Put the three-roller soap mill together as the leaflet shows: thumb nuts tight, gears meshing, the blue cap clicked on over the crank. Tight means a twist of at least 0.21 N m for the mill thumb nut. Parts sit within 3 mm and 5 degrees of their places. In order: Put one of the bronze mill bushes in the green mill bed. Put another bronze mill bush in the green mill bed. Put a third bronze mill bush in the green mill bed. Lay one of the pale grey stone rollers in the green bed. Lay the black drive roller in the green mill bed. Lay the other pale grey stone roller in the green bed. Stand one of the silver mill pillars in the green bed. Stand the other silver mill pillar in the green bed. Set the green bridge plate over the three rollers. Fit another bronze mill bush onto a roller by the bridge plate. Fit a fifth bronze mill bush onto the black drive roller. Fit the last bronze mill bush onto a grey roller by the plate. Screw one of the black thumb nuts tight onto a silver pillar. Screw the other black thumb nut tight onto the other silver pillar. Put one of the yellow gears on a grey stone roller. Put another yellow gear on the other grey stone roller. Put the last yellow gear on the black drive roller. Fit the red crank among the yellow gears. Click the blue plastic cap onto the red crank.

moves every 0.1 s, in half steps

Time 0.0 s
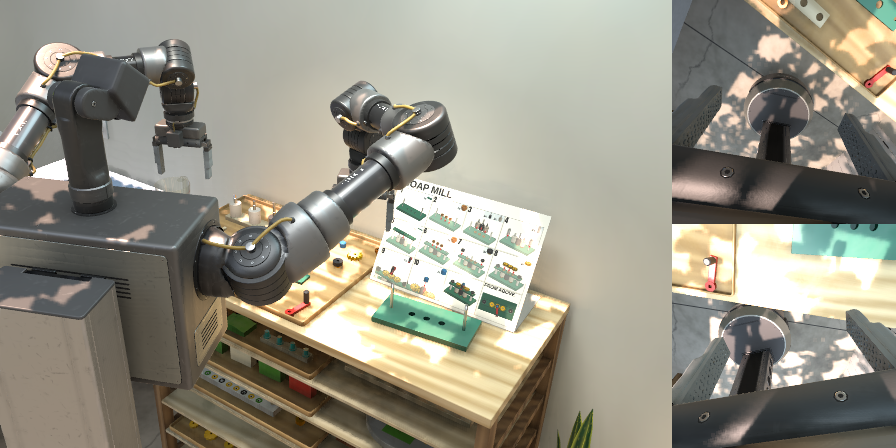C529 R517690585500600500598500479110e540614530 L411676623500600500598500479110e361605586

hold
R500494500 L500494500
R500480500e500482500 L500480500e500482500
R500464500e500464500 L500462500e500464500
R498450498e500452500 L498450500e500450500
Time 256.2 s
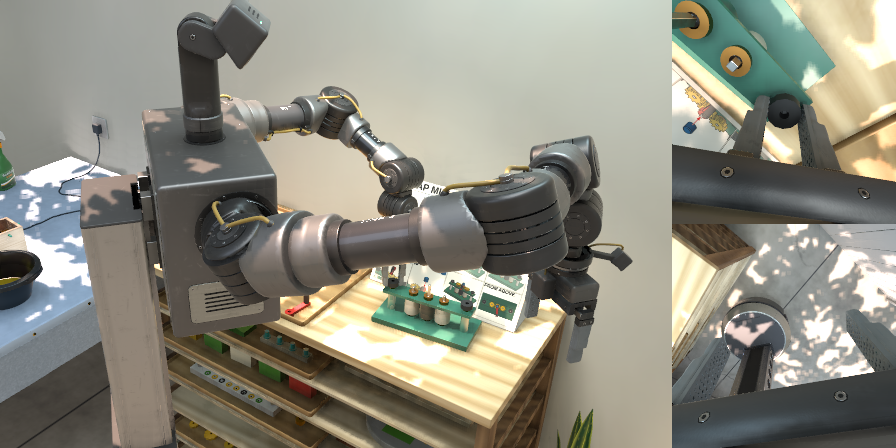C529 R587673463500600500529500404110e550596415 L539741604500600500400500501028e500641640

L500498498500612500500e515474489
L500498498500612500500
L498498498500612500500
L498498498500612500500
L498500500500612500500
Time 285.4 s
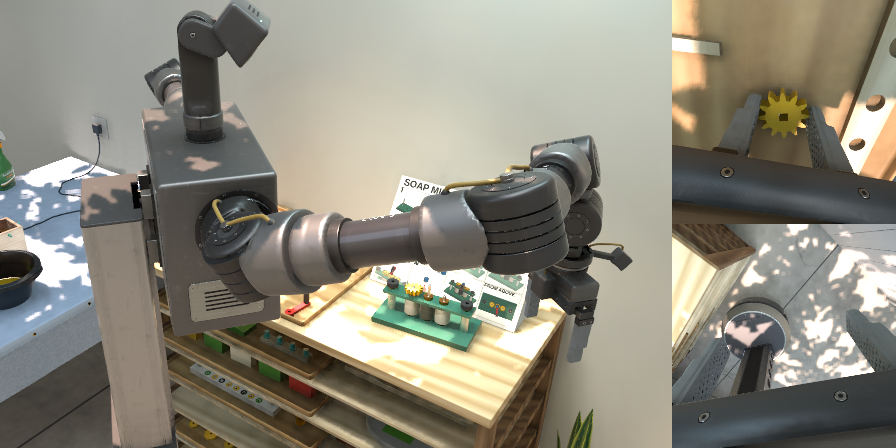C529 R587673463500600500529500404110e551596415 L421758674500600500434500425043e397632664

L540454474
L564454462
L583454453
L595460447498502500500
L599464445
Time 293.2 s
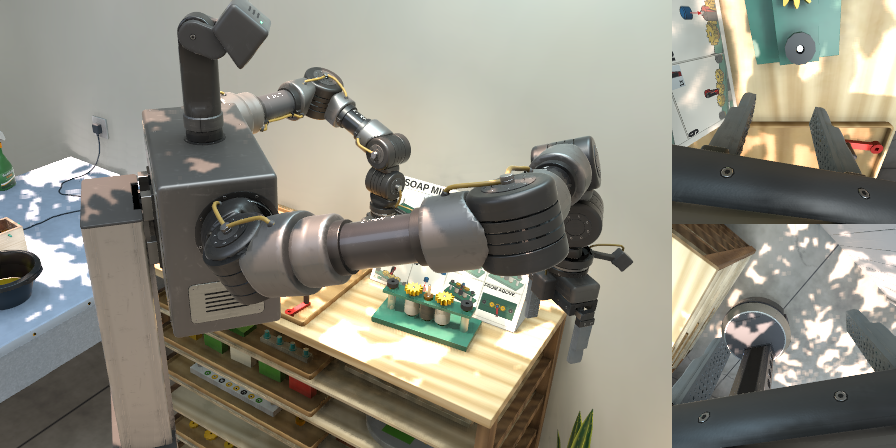C529 R587673463500600500529500404110e550596415 L529730616501600500425501434052e491632649

L404504573500506502500
L404506571
L406510569500504502500
L408510569500504500500
L408512569500504500500
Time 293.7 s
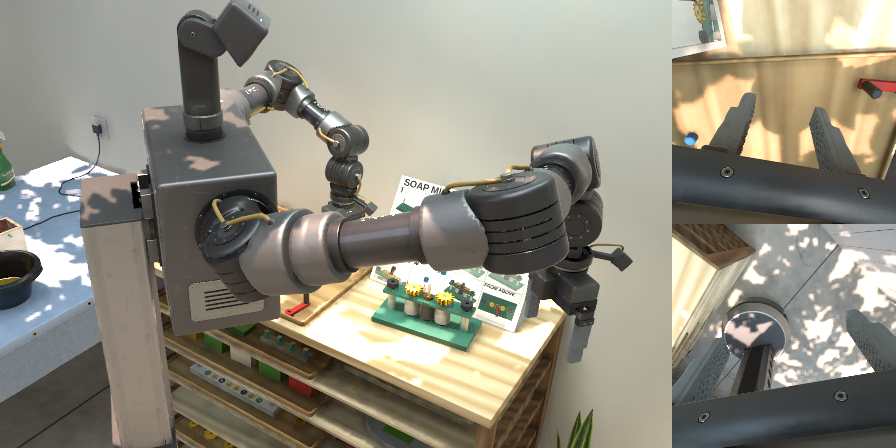C529 R587673463500600500529500404110e551596415 L505732634500600500422500437052e466632664

L406514567500504500500
L404514567500506500500
L402512571
L402512571500504500500
L404512567500504500500
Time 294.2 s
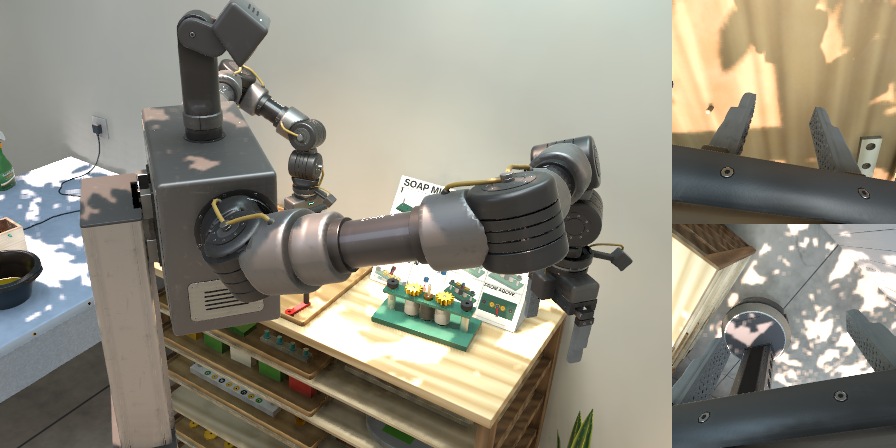C529 R587673463500600500529500404110e551596415 L480736652500600500420500441052e435634670

L404512567500504500500
L406512567500504502500
L406514569500504502500
L406514571502504500500e405502481
L404514567502504500500e407504475
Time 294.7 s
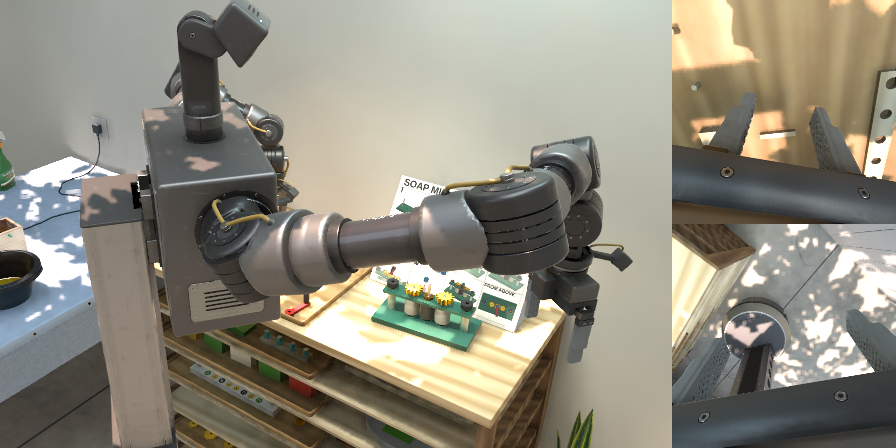C529 R587674463500600500529500404110e551596415 L456739669500600500417500444052e409634668

L402514563500504500500e419508473
L404514565500506500500
L402518567
L402522567500504500500
L404522567500504500500
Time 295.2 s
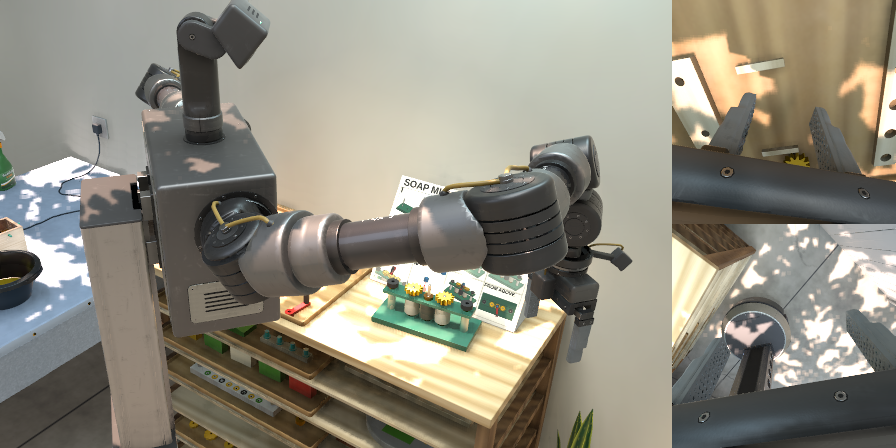C529 R587673463500600500529500404110e550596415 L431744686500600499415500447052e392635662

L404522569502506500500
L404520569502506500500
L410520563502506500500e512490509
L419520560502506500500e529486514
L433524548502506500500e539494518
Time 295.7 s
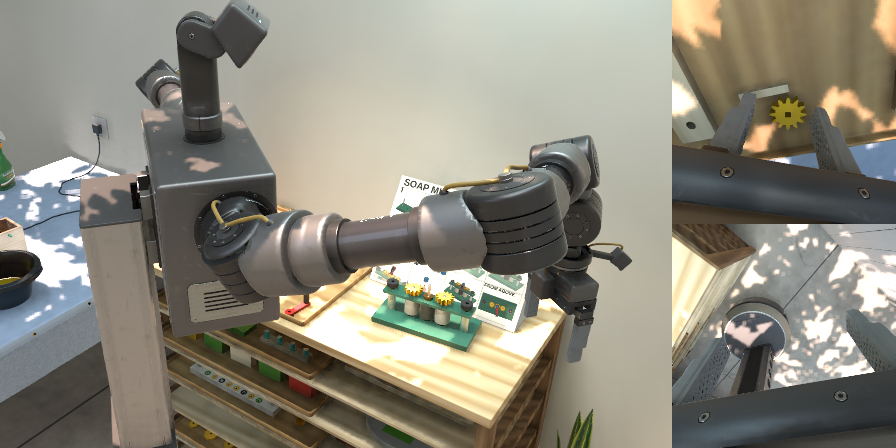C529 R587673463500600500529500404110e550596415 L408749703500600500412500452052e393633662

L452526537500504500500e541506516
L475524519e533510512
L492518504
L498510498
hold
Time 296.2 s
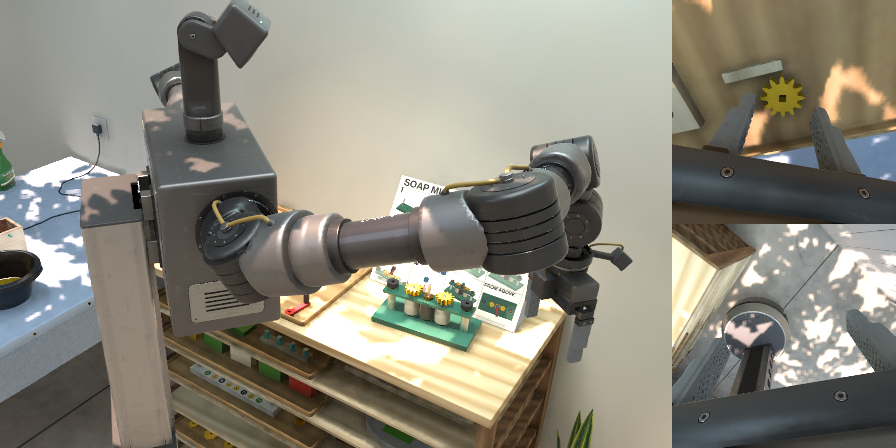C529 R587673463500600500529500404110e550596415 L403754706500600500412500453052e400634665

hold
hold
hold
L504506500500502500467
L504514500500502500460
L504520498500502500460
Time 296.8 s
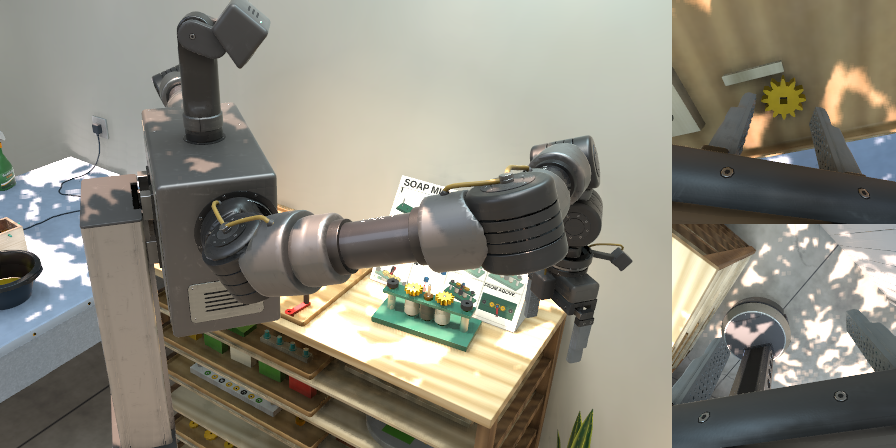C529 R587673463500600500529500404110e550596415 L404755706500600500411500454050e402635666

L502520498500502500460
L502518500500502500465
L500514500
L500510500
L500508498
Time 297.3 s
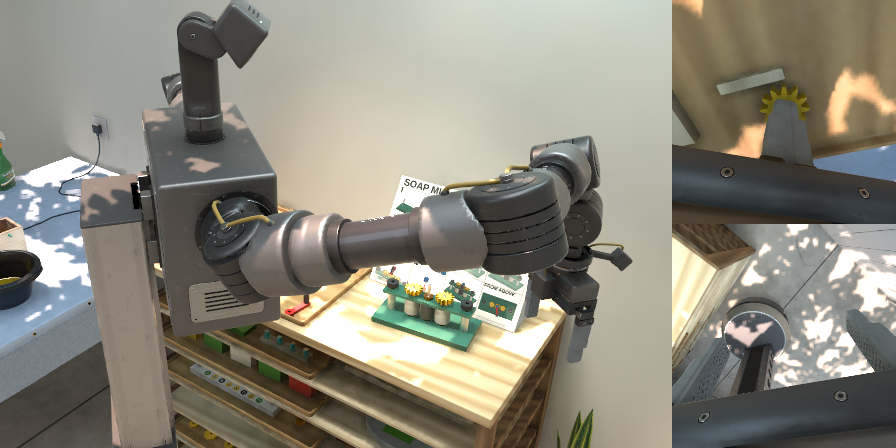C529 R587673463500600500529500404110e550596415 L404759706500600500411500455000e405638667

hold
hold
L500508500
hold
hold
L498508504
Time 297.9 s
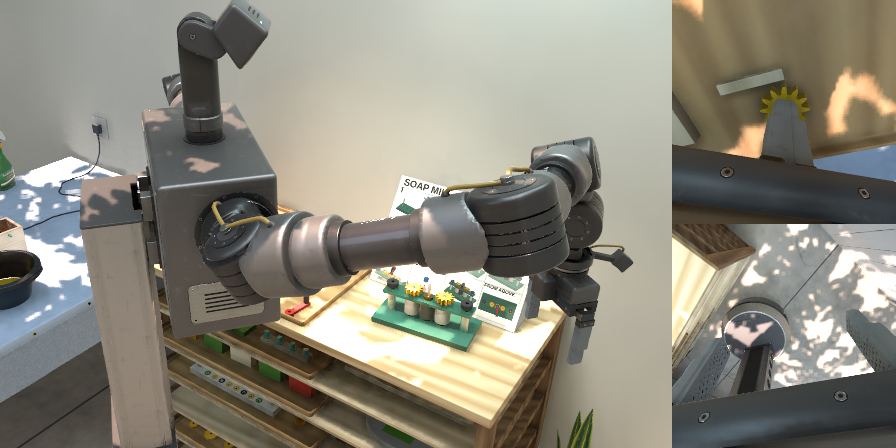C529 R587674462500600500529500404110e550596415 L404759706500600500411500455000e406638667

L494506508
L491506514
L489506513500500500514
L494502508500500500509
L496494504500500500533
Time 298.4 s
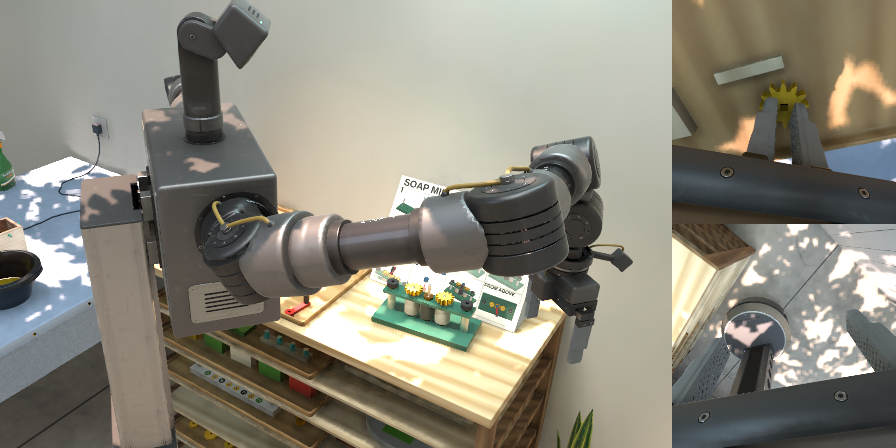C529 R587673463500600500529500404110e550596415 L402759708500600500411500455014e407639667

L498480502
L498466502500500500540
L500470500500500500540
L500482498500498500527
hold
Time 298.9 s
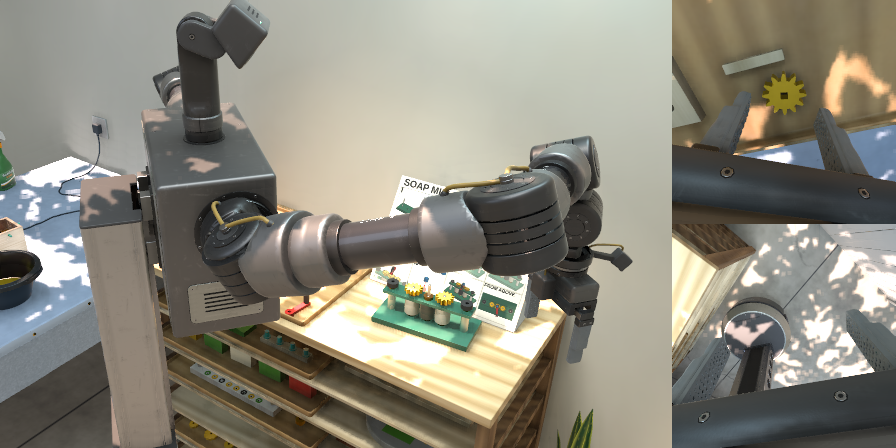C529 R587673463500600500529500404110e550596415 L402754708500600500411500454060e402635666

hold
hold
hold
hold
L502506498
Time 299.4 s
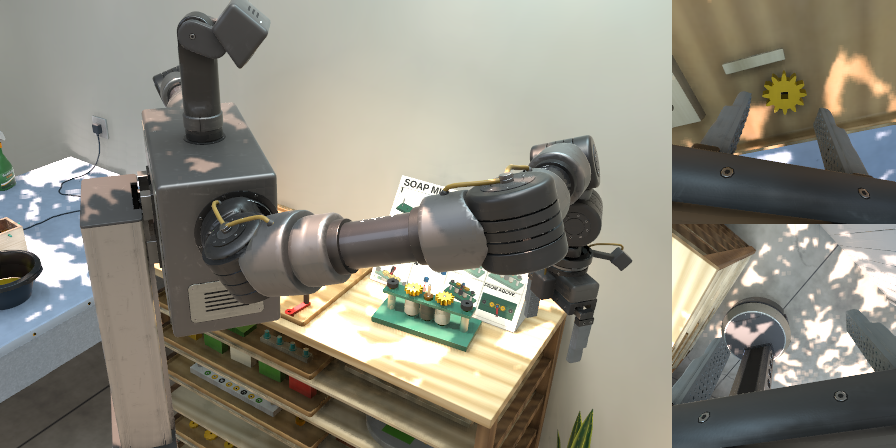C529 R587673463500600500529500404110e550596415 L402754708500600500411500454060e401635665

L502514496
L504522496
L504526496
L504526496
L500520498
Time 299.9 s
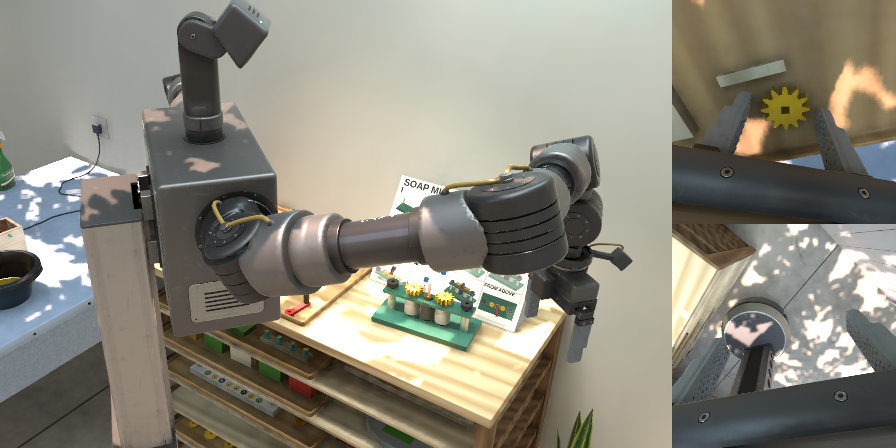C529 R587673463500600500529500404110e550596415 L403760707500600500411500454060e406638667

L500514500
L498510500
L500506500
hold
L500500500
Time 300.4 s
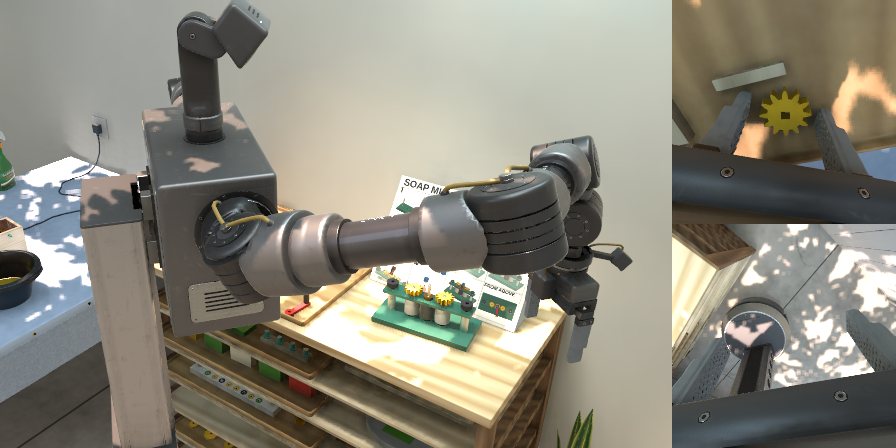C529 R587673463500600500529500404110e550596415 L403762708500600500411500454060e408641667

L500500500502500500473
hold
hold
hold
hold
hold
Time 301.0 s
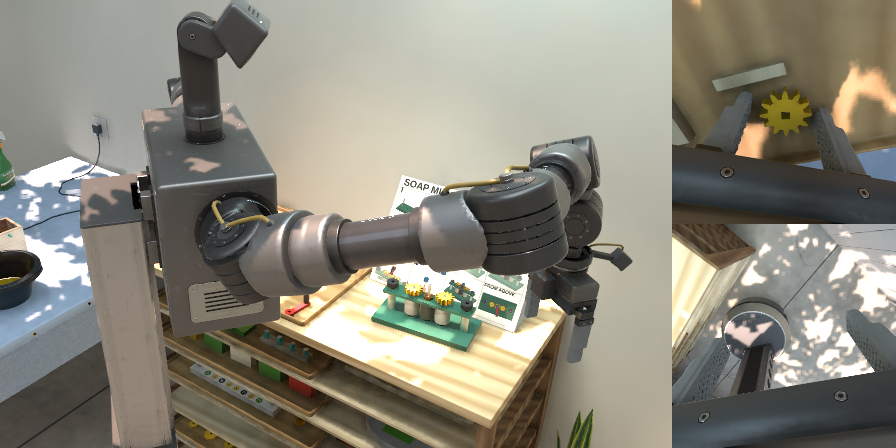C529 R587673463500600500529500404110e550596415 L403762708500600501411500454051e408640667

hold
hold
hold
hold
L500488498
L504474494500498500500
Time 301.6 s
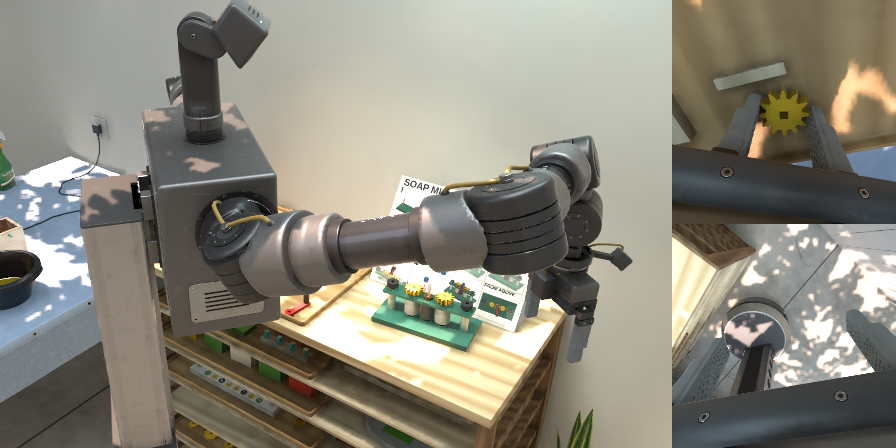C529 R587673463500600500529500404110e550596415 L403760707500600501411500454043e407640667

L521464485500494500500
L540460470498492500500
Re500500500 L563458453498490500500e467464490
L579458440500490500500
L588460433500490502500
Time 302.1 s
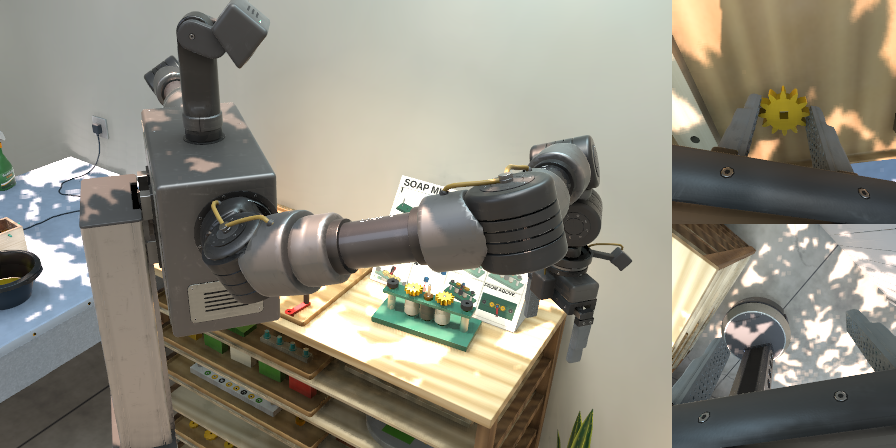C529 R587673463500600500529500404110e550596415 L417750697500600501415500447043e398631664

L590464433498490500500
L590470435498490500500
L592474435498492500500
L594476433500492500500
L592478429500492500500
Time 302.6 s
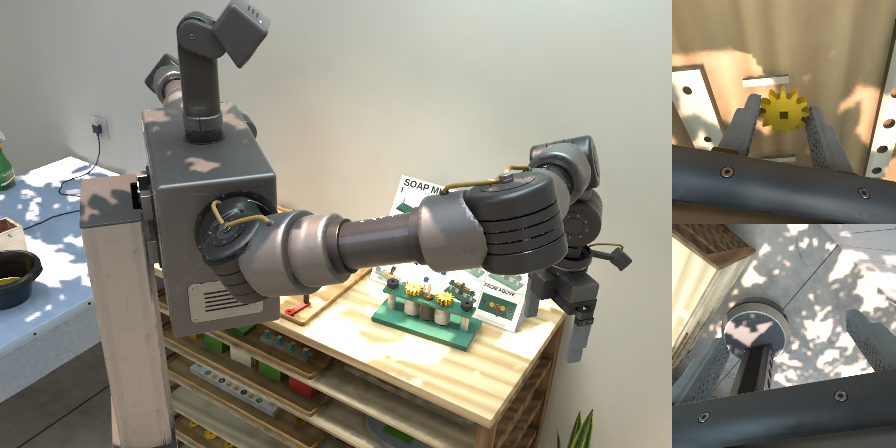C529 R587673463500600500529500404110e550596415 L440742680500600501420500440043e398630664

L592478427500490500500
L596478429498492500500
L596476429498492500500
L596476431498492500500
L596478431500492500500
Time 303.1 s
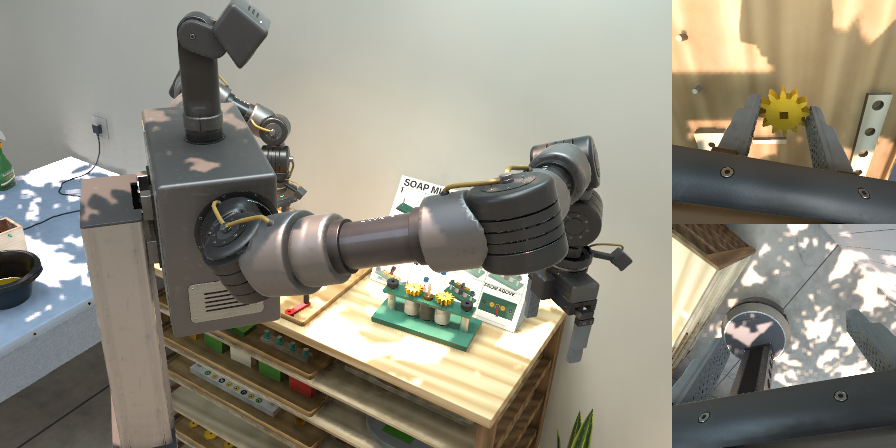C529 R587673463500600500529500404110e550596415 L465736662500600500425500434043e411635668

L596482429500492500500e593524513
L594484431500492500500e600518510
L594482435500492500500e604516504
L590482435500492500500e606512498
L590482433498492500500
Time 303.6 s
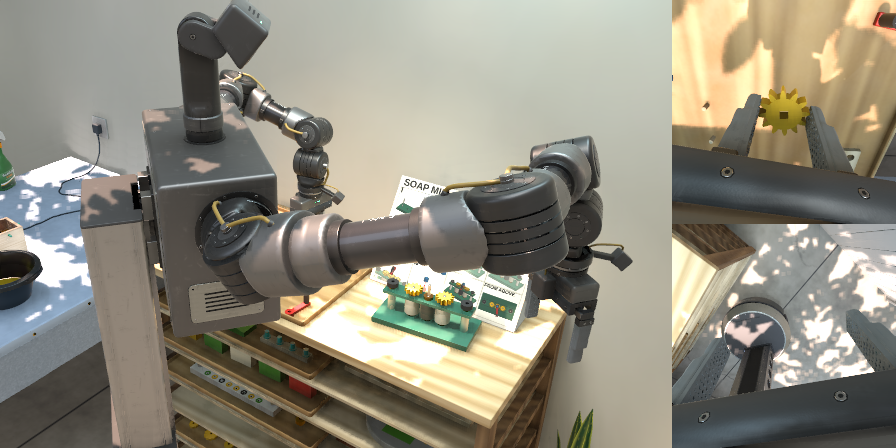C529 R587673463500600500529500404110e550596415 L489732644500600501430500429043e436640670

L592484433498492500500e617496485
L592486433500490500500e621488477
L592486431500492500500e624474469
L592486429500492500500e618470463
L592482431500492500500e617470452
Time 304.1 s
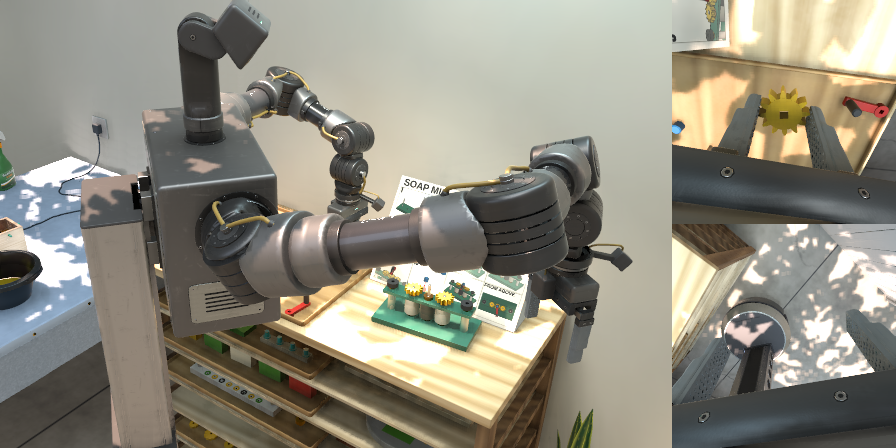C529 R587673463500600500529500404110e550596415 L513728627500600500435500424043e467636663

L590482431500492500500e603480450
L592484435500492500500e597490443
L594488437500490500500e590490439
L594488437500490498500e590478433
L594490435500490498500e586480429
